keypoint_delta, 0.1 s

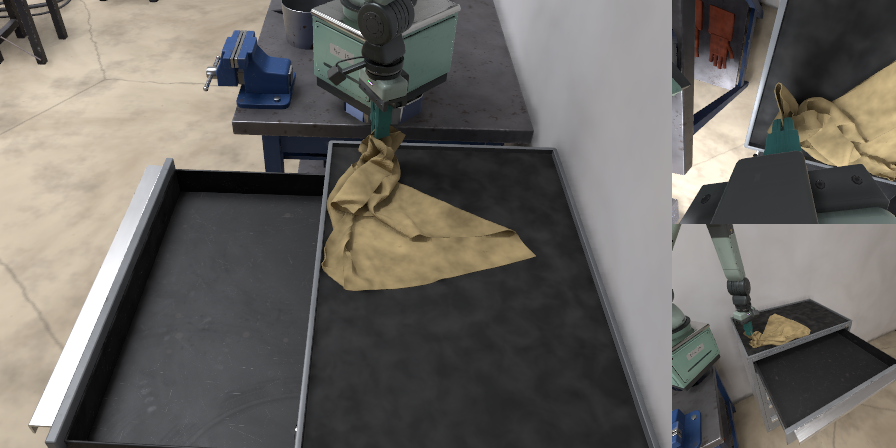R 84 668 975, 1 100 0, 44 0 -90, 2. Camera 850, 0 68 73, 100 0 0

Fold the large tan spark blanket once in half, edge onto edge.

R484530509500499495498499504
